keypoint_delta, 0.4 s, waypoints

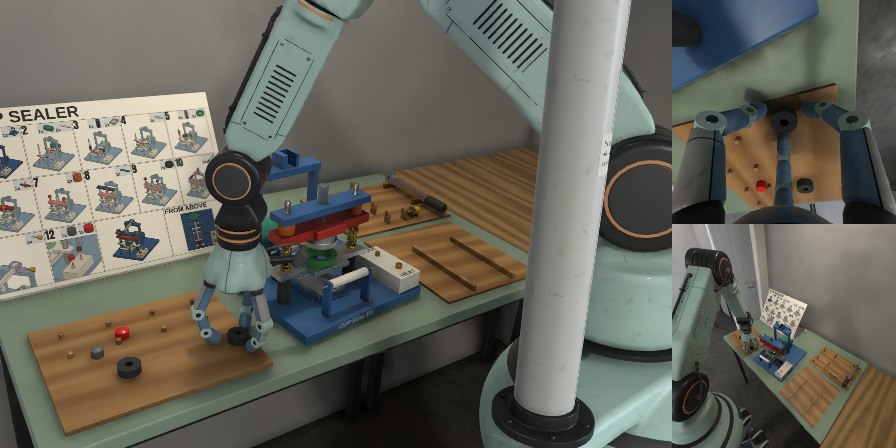R -103 547 767, 0 100 1, -21 0 -98, 46, tips 0 -31 146, 27 15 147, -27 15 146. Base. Camera 571, 3 43 90, 100 -7 0

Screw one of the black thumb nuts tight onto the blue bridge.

R500500500498500488503500512t500507500i494497500m506497500 B500500500
